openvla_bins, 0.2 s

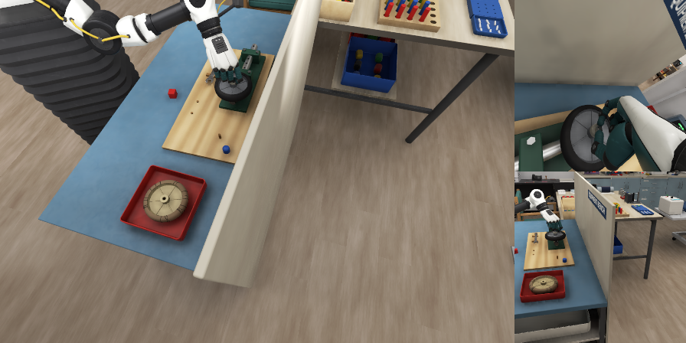R -82 -290 751, 3 44 90, 48 78 -40, 1, tips 18 35 106, 22 58 108, 7 44 63, -10 41 57, -22 41 51. Base. Camera 647, -2 -45 -89

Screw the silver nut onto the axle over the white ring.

127 127 128 128 159 189 0 128 128 128 128 128 128 128 129 128 128 128 128 128 129 128 128 128 128
